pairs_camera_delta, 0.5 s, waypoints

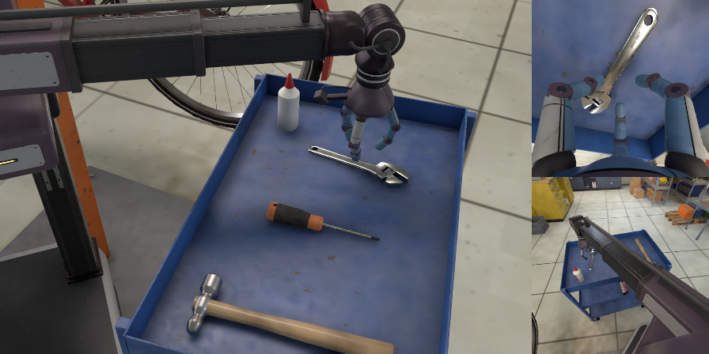R 189 -65 1158, -1 73 68, 44 -61 66, 51, tips 0 -34 147, 29 16 147, -29 17 146. Camera 1591, 1 -73 -68

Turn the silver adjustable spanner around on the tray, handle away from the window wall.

position x=-7 y=+3 z=-4 rotation rx=-0.1 ry=+1.3 rz=+1.2 grip=+2 thumb thumb_x=+0 thumb_y=-1 thumb_z=+0 index index_x=+1 index_y=+1 index_z=+0 middle middle_x=-1 middle_y=+1 middle_z=+0
